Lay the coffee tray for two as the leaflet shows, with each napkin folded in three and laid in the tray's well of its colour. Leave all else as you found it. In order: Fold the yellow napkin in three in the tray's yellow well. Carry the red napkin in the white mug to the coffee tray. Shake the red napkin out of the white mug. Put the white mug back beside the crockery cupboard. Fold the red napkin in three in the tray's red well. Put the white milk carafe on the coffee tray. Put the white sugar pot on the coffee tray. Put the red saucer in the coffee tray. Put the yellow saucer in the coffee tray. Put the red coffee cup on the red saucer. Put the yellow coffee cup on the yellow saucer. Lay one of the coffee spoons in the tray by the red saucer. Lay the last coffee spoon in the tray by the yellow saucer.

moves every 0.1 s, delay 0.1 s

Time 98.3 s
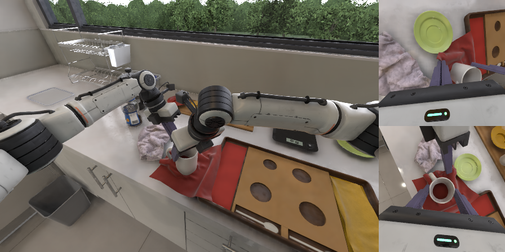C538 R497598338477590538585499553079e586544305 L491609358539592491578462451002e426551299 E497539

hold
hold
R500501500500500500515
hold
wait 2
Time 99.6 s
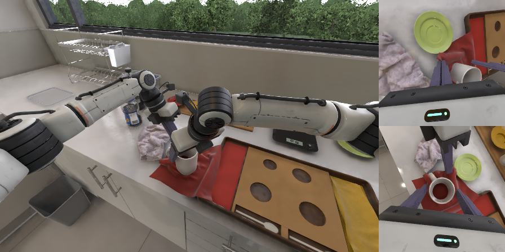C538 R496598338477590538585499553094e586544305 L491609358539592491578462451002e426550299 E497539

R499505501
R499505502
R499505502
R499505501
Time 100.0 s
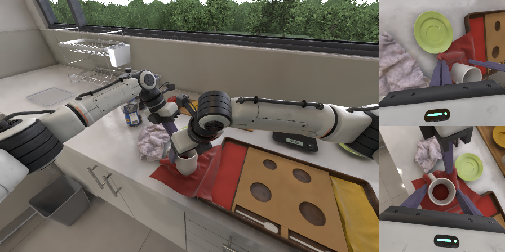C538 R496601339476589538585500553094e586546305 L491609358539592491578462451002e426550299 E497539

R499506501499501500500
R499506502
R499505502
R499505501
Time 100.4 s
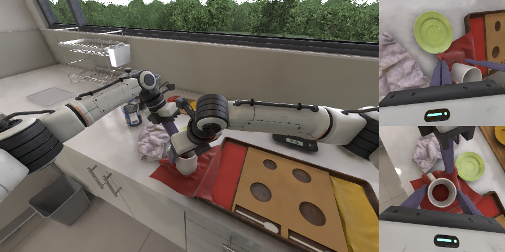C538 R496603339477590537586501552094e585547305 L491609358539592491578462451002e426550299 E497539

R498505501500500501500
R499504501
R500502501
hold
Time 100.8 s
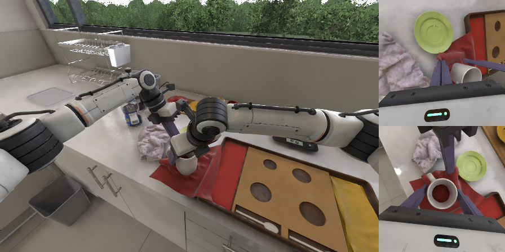C538 R495605340476590537586501552094e585548305 L491609358539592491578462451002e426550299 E497539

hold
R500500500500500500460
R500500500500500500460
R500500500500500500460
R500500500500500500460
R500500500500500500490
